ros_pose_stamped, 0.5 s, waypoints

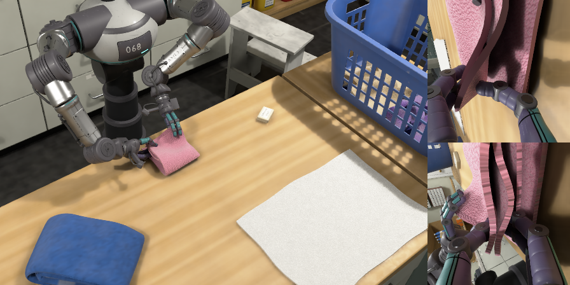R 369 -111 29, 0 89 -45, 0 -45 -89, 1, tips 0 -6 97, 8 7 98, -8 6 98. L 358 -35 25, 78 -16 -61, -59 13 -79, 8, tips 0 -13 84, 8 -33 97, -8 -33 97. Camera 1234 -649 1076, -53 46 -71, 61 79 5
right_pose: {position: {x: 0.3687, y: -0.1113, z: 0.0288}, orientation: {x: -0.852, y: 0.003, z: 0.000, w: 0.524}}
right_gripper: {position: 0.0015}
right_thumb: {thumb_x: 0.0000, thumb_y: -0.0065, thumb_z: 0.0975}
right_index: {index_x: 0.0076, index_y: 0.0067, index_z: 0.0984}
right_middle: {middle_x: -0.0076, middle_y: 0.0058, middle_z: 0.0983}
left_pose: {position: {x: 0.3585, y: -0.0348, z: 0.0249}, orientation: {x: -0.564, y: 0.697, z: -0.344, w: 0.279}}
left_gripper: {position: 0.0084}
left_thumb: {thumb_x: 0.0000, thumb_y: -0.0128, thumb_z: 0.0838}
left_index: {index_x: 0.0076, index_y: -0.0326, index_z: 0.0968}
left_middle: {middle_x: -0.0076, middle_y: -0.0325, middle_z: 0.0966}

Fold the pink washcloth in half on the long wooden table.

right_pose: {position: {x: 0.3685, y: -0.1126, z: 0.0270}, orientation: {x: -0.852, y: 0.002, z: 0.000, w: 0.524}}
right_gripper: {position: 0.0000}
right_thumb: {thumb_x: 0.0000, thumb_y: 0.0162, thumb_z: 0.0833}
right_index: {index_x: 0.0076, index_y: -0.0117, index_z: 0.0882}
right_middle: {middle_x: -0.0076, middle_y: -0.0136, middle_z: 0.0879}
left_pose: {position: {x: 0.3580, y: -0.0341, z: 0.0256}, orientation: {x: -0.564, y: 0.697, z: -0.344, w: 0.279}}
left_gripper: {position: 0.0212}
left_thumb: {thumb_x: 0.0000, thumb_y: 0.0193, thumb_z: 0.0958}
left_index: {index_x: 0.0076, index_y: -0.0206, index_z: 0.0968}
left_middle: {middle_x: -0.0076, middle_y: -0.0205, middle_z: 0.0966}
